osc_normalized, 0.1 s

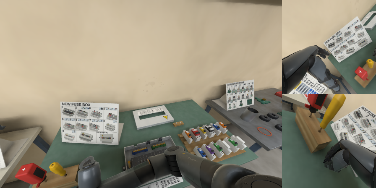R 380 202 883, 0 0 -100, 87 50 0, 7, tips 17 35 123, 25 59 125, 6 59 125, -13 41 58. L 430 466 1223, 0 0 -100, -97 26 0, 96, tips 17 13 122, 29 -106 123, 6 -107 125, -18 -107 121. Base. Head -14 34. Camera 136 -21 1527, 80 -20 -56, -25 -97 0

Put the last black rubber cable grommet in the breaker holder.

[0.024, -0.062, 0.105, 0.000, 0.000, 0.000, 1.00, 0.000, 0.000, 0.000, 0.000, 0.000, 0.000, 0.000, 0.000, 0.000, 0.000, 0.000, 0.000, 0.000, 0.000, 0.000, 0.000, 0.000, 0.000, -1.00, 0.000, 0.000, 0.000, 0.000, 0.000, 0.000, 0.000, 0.000, 0.000, 0.000, 0.000, 0.000, 0.000, 0.000, 0.000, 0.000, 0.000]
